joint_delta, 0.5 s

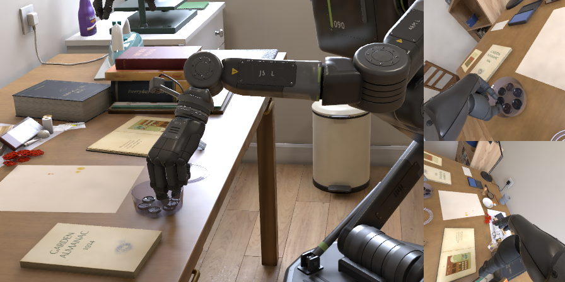R joints 103 49 -60 103 70 -98 47, 547 -236 1038, 0 0 -100, 100 0 0, 96, tips 15 -12 123, 21 106 124, 4 106 125, -13 107 122, -28 104 102. L joints 81 23 -71 69 37 -78 65, 696 168 780, 0 0 -100, -93 -36 0, 4, tips 15 -33 124, 16 -60 126, 7 -44 74, -10 -40 66, -22 -39 60. Torso joints 180. Camera 1223 1179 1306, -49 -80 -35, -84 54 -6

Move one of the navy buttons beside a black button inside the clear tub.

L495498532503522544490501t500500500i499500500m500500500r500500500l501500500
